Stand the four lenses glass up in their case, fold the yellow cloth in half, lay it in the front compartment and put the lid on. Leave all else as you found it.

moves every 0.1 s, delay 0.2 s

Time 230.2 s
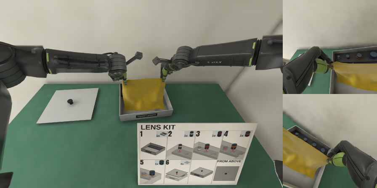C547 R533602373494600500487499599000t511542625i519551626m506545563r490543556l478542551e594526301 L479601367522596515556500417000t512460625i518447626m507455563r490457556l478458551e416533304

hold
R500499499500500499500 L500499499
hold
hold
hold
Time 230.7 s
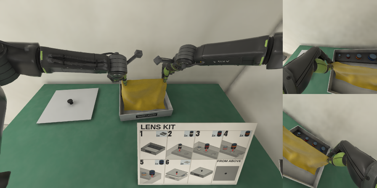C547 R533600370495600500488500599000t511542625i519551626m506545563r490543556l478542551e595525299 L479599364523596517561500420000t512460625i518447626m507455563r490457556l478458551e416532303

hold
hold
R499499499 L500499498
hold
R499499498
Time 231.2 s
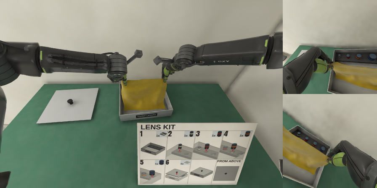C547 R533600370495600500487500599000t511542625i519551626m506545563r490543556l478542551e595525299 L479599364523596517560500420000t512460625i518447626m507455563r490457556l478458551e416532303

hold
hold
hold
hold
hold
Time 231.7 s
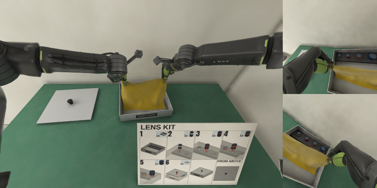C547 R533600369495600500487500599000t511542625i519551626m506545563r490543556l478542551e595525299 L479599364523596517560500420000t512460625i518447626m507455563r490457556l478458551e416531303

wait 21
R500503503 L499503504
R499508508 L498508510500499500500
R499512512 L497512515
R499514514 L496514518
R498515515e493521511 L496515519
R498515516 L496517519501500500500
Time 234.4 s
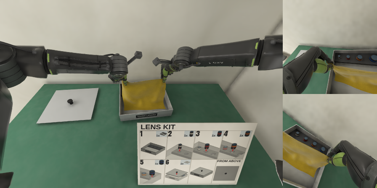C547 R533604374495600499487500599000t511542625i519551626m506545563r490543556l478542551e593527302 L479603369523596517561500421000t512460625i518447626m507455563r490457556l478458551e418534304

R499517516500501501500 L497517519
R498517517 L496517519
R498516516 L496516518
R498514515 L497514516e510511504
R498511512 L497512514e511509504
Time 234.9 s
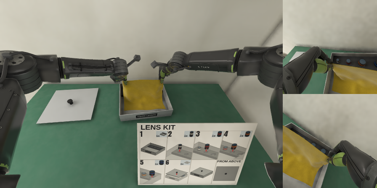C547 R532615384494600499488500599000t511542625i519551626m506545563r490543556l478542551e587538308 L477614381523596517561500421000t512460625i518447626m507455563r490457556l478458551e422544308

R498509509 L498509510
R499505505 L499504505
L499500501
hold
hold
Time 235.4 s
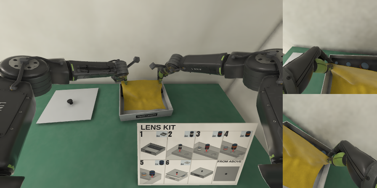C547 R531619389494600499488500599000t511542625i519551626m506545563r490543556l478542551e583542310 L476618386523596518561500421000t512461625i518447626m507455563r490457556l478458551e426546308

hold
hold
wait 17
R500501494500499499500 L501501494500501500500
R501504489 L502504490499503501500
R502506486500498499500 L502507487499505502500
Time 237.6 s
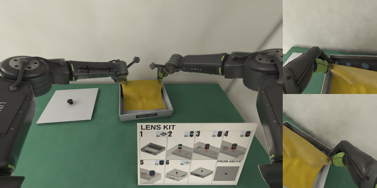C547 R531620388495600499487500599000t511542625i519551626m506545563r490543556l478542551e583542309 L476618386523596518561500420000t512461625i518447626m507455563r490457556l478458551e425546308

R502508485 L502508485499505502500
R502510483501498499500 L502510484498506502500
R502511481501497499500 L503511483498507503500
R503512481500497499500 L504512482498507503500
R503514480500497499500 L503513481498508503500e499502500
